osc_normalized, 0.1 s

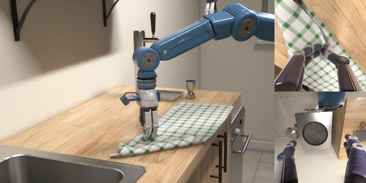R 534 -234 1226, 0 0 -100, 0 100 0, 126, tips 0 -75 146, 12 74 147, -12 74 147. L 517 680 934, 0 2 -100, 68 -73 -2, 0, tips 0 9 146, 12 -6 148, -12 -8 147. Camera 76 1709 1340, 40 -88 -23, -91 -41 -4

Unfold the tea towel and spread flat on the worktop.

[0.000, 0.000, 0.000, 0.000, 0.000, 0.000, -1.00, 0.000, 0.000, 0.000, 0.000, 0.000, 0.000, 0.000, 0.000, 0.000, -0.015, 0.013, 0.055, -0.004, -0.006, 0.000, 1.00, 0.000, 0.000, 0.000, 0.000, 0.000, 0.000, 0.000, 0.000, 0.000]
